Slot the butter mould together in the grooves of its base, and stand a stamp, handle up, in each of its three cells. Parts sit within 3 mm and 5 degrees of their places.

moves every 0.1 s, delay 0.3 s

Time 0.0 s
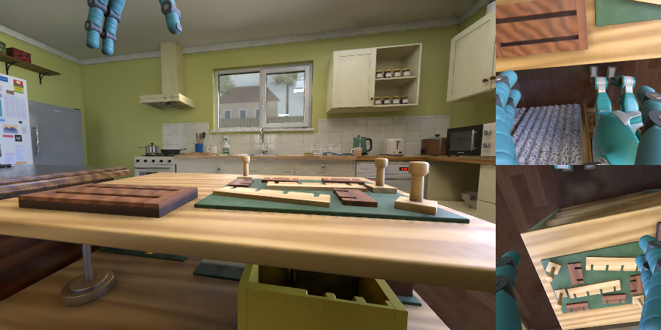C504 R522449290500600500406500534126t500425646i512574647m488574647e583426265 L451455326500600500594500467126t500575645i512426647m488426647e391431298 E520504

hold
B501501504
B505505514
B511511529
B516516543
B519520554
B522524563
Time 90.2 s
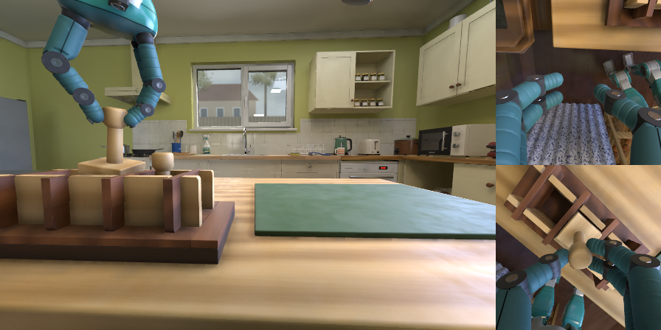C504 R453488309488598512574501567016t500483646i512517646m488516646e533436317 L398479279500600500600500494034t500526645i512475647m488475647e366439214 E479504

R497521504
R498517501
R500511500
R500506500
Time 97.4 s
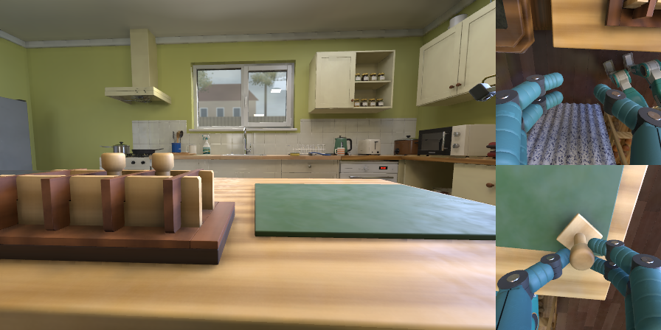C504 R593502314500600501599500513016t500484645i512518646m488518646e629453248 L398479279500600500600500494034t500526645i512475647m488475647e366439214 E479504

R439485498501493502500e489492544
R437485498501493502500e483489550
R436486499502493502500
R435487499502493502500
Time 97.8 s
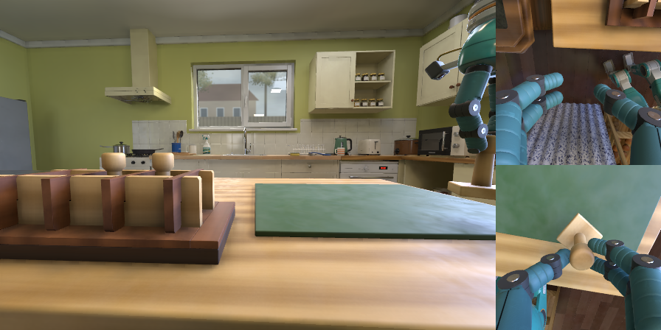C504 R571495314499600503598500522016t500484645i512518646m488518646e627451261 L398479279500600500600500494034t500526645i512475647m488475647e366439214 E479504

R435487499502492502500
R436487498502492502500
R436487498502493502500e452484546
R436489498502493502500e447482540
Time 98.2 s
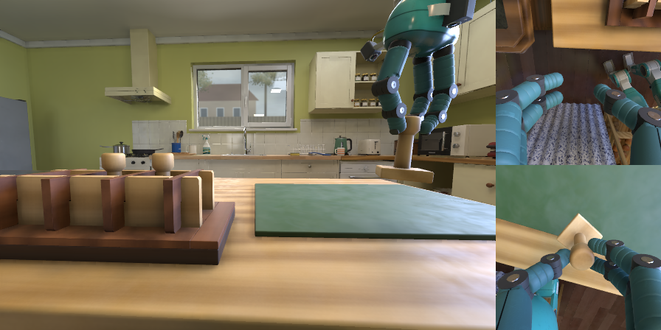C504 R543489313496600506595501532016t500484645i512518646m488518646e617446284 L398479279499600500600501494034t500526645i512475647m488475647e366439214 E479504

R436490498503493502500
R436490498502493502500
R436490498502493502500
R437489499503493501500
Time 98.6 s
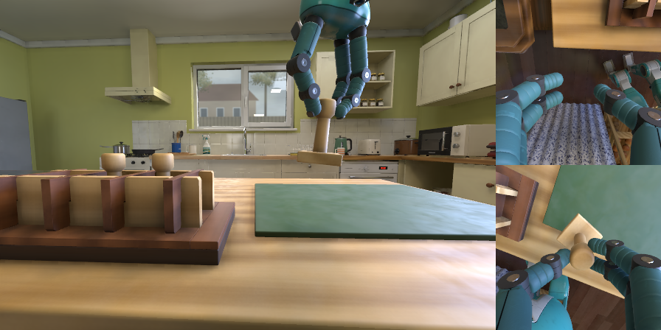C504 R515484313494599509591502542016t500484645i512518646m488518646e596440305 L398479279499600500600501494034t500526645i512475647m488475647e366439214 E479504

R438488500503493501500e441488510
R438489500503492502500e442489504
R436491499503492502500e441491500
R436493498503493501500
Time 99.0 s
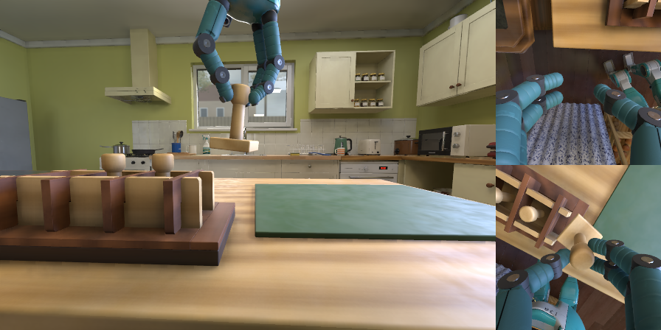C504 R488479312492599511586501551016t500484645i512518647m488518646e569435316 L398479279499600500600501494034t500526645i512475647m488475647e366439214 E479504

R435494498503493501500
R435498498503493501500
R439503498504493502500
R455517498503494502500
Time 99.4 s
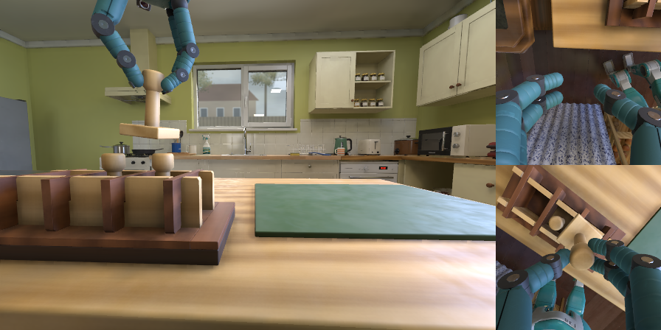C504 R460476311489598514580500560016t500484645i512518647m488518646e543431316 L398479279499600500600501494034t500526645i512475647m488475647e366439214 E479504

R473527499502496501500
R488521501
R497508501
hold
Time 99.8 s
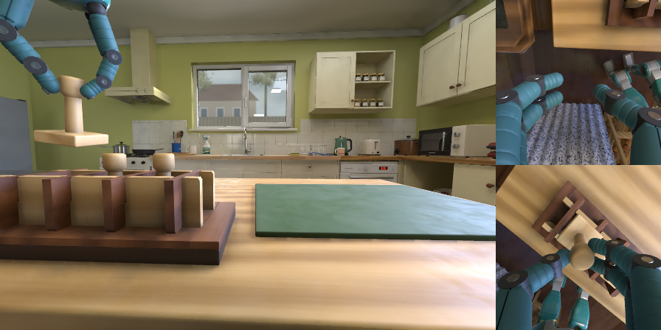C504 R438480310487598516574499568016t500484645i512518647m488518646e520433311 L398479279500600500600500494034t500526645i512475647m488475647e366439214 E480504

hold
R501505500502501501500e501498500
R501509499503501500500e502499500
R501509499e501500500
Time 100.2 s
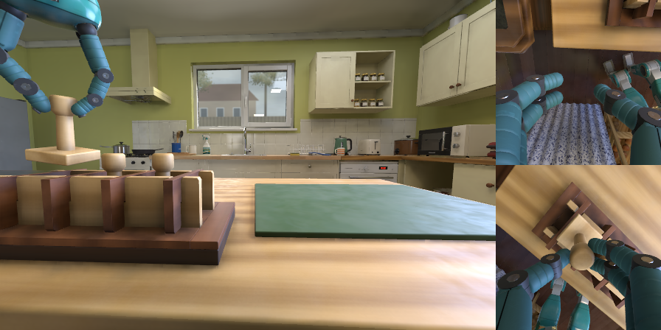C504 R436484310486598517573499568016t500484645i512518647m488518646e517436311 L398479279500600500600500494034t500526645i512475647m488475647e366439214 E479504

R501507498
R503504496
R505501494t500510497i500490497
R502502497498500498500
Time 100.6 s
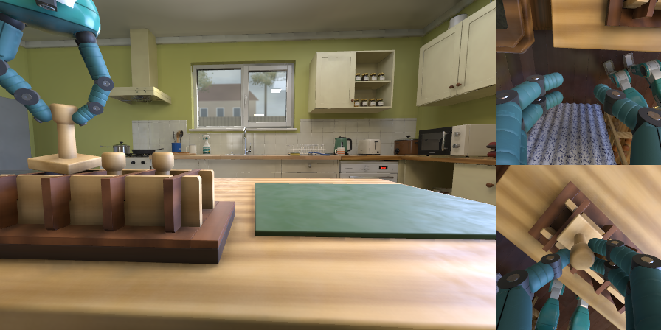C504 R436487310486597519574497567016t500484645i512518647m488518646e517436311 L398479279500600500600500494034t500526645i512475647m488475647e366439214 E479504

R499504501495500496500
R495509504493500494500
R494513506492500493500
R494518507493500493500
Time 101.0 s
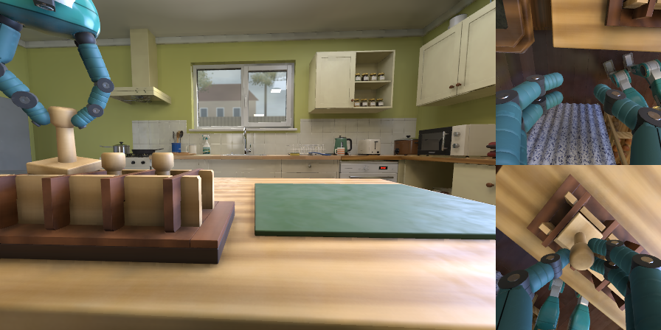C504 R437488309488598518574497567016t500484646i512518646m488517646e518436312 L398479279500600500600500494034t500526645i512475647m488475647e366439214 E479504

R494521506494500494500
R496522504
R498520502
R499514501
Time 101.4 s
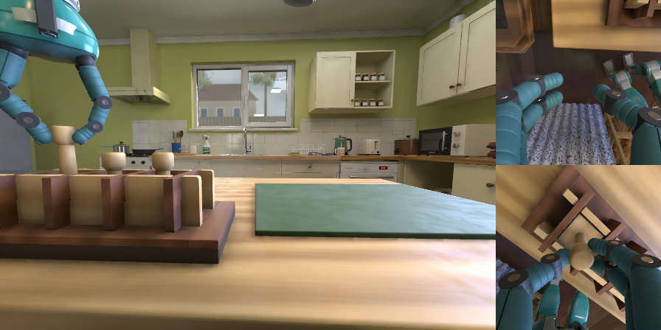C504 R435494311498600507573497568016t500484646i512518647m488517646e511441311 L398479279500600500600500494034t500526645i512475647m488475647e366439214 E479504

R499508500
R500503500
R500503500
hold
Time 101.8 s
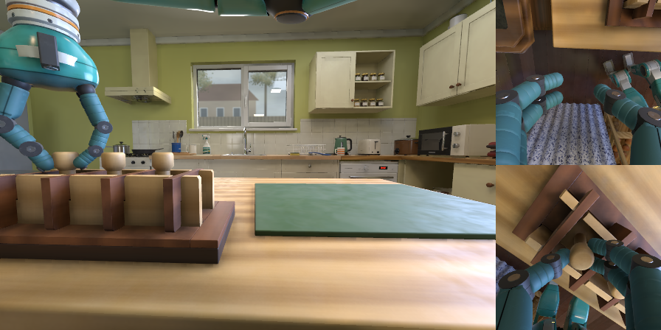C504 R434501312500600505574497568016t500484646i512518647m488517646e509446311 L398479279500600500600500494034t500526645i512475647m488475647e366439214 E479504

hold
R500502500t500505498i500495498m500496499
R500501500t500501500i500499500m500499500
Rt500498500i500501500m500501500
R501497500t500497500i500503500m500503500
R506484500t500496500i500504500m500504500
R514470502t500490500i500508500m500508500e512482501
R530469506499500500500t500486500i500512500m500513500e528481508
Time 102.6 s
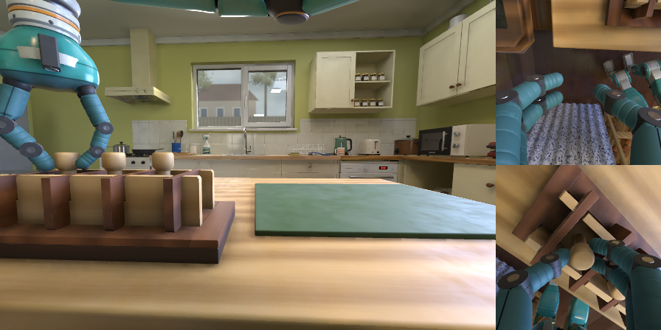C504 R434501312500600505574497568019t500483646i512520647m488519647e509446311 L398479279500600500600500494034t500526645i512475647m488475647e366439214 E479504

R547477509i500508500m500509500e544485515
R555484511498500500500e552491517
R556485510e554494514
R555486510498500499500e553494509
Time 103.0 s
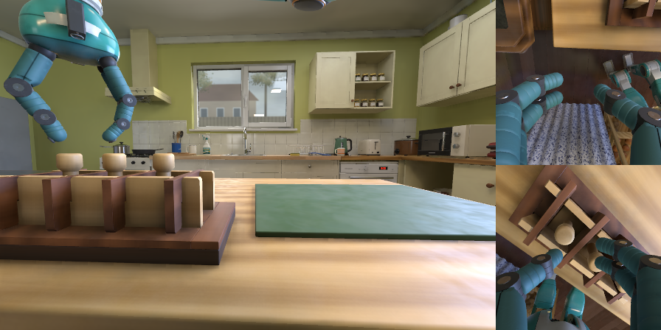C504 R443491314500600505573497568040t500471646i512529647m488528647e516441313 L398479279500600500600500494034t500526645i512475647m488475647e366439214 E480504

R554487511
R556488512498500499500
R557488512
R551489510498500499500
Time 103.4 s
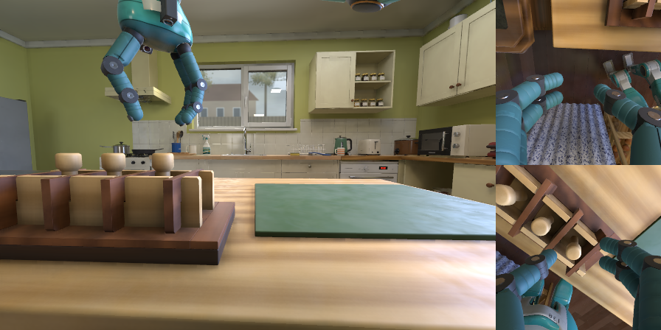C504 R467485318499600503573499568047t500467646i512531647m488531647e539437319 L398479279500600500600500494034t500526645i512475647m488475647e366439214 E479504

R541491507
R523495504
hold
hold
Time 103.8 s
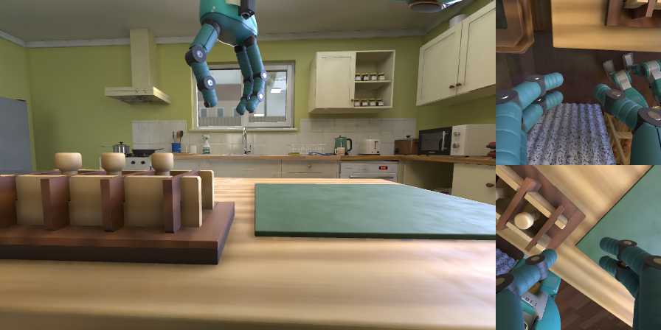C504 R490480322500600501573500568047t500467646i512531647m488531647e561437319 L398479279500600500600500494034t500526645i512475647m488475647e366439214 E479504

hold
hold
hold
hold
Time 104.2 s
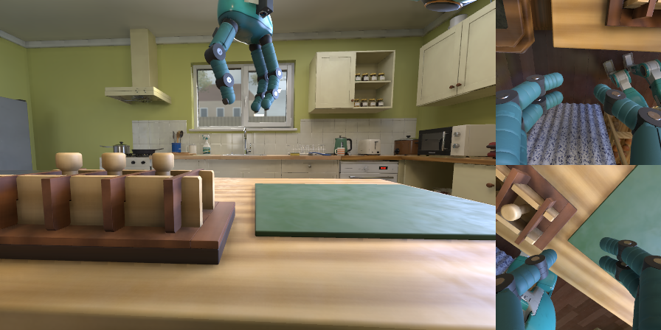C504 R494479323500600500573500568047t500467646i512531647m488531647e566438318 L398479279500600500600500494034t500526645i512475647m488475647e366439214 E479504

hold
hold
hold
hold
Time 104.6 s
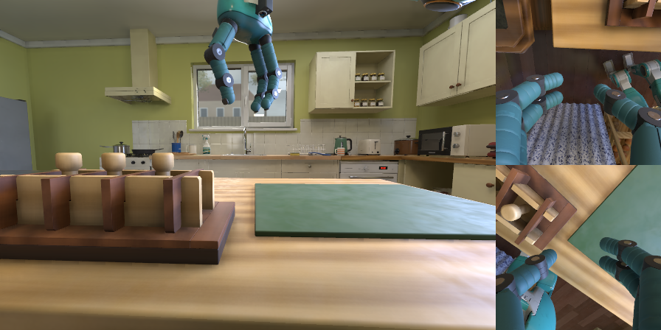C504 R494479323500600500573500568047t500467646i512531647m488531647e566438318 L398479279500600500600500494034t500526645i512475647m488475647e366439214 E479504

hold
hold
hold
hold
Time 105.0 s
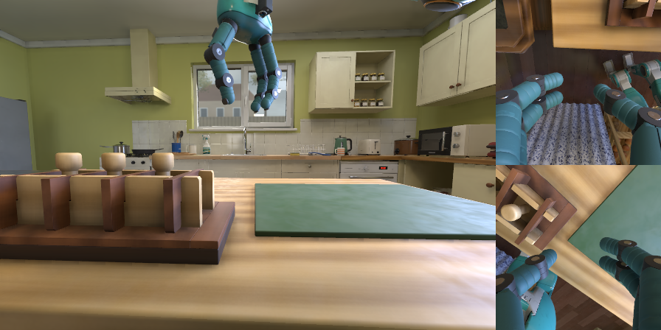C504 R494479323500600500573500568047t500467646i512531647m488531647e566438318 L398479279500600500600500494034t500526645i512475647m488475647e366439214 E479504

done
